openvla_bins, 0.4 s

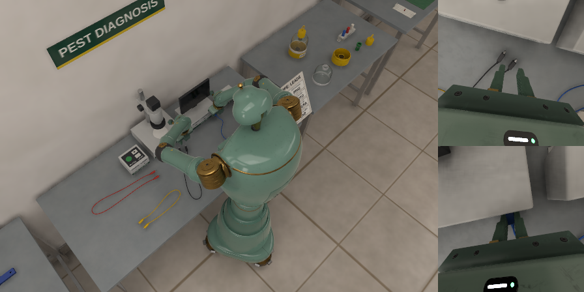R -28 -206 2250, -18 34 92, 73 -58 36, 15. L -210 -30 2076, -8 45 89, 72 -59 36, 26. Base. Camera 1854, 0 -52 -85

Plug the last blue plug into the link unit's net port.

128 128 128 128 129 128 85 128 128 128 128 128 128 60 128 128 128
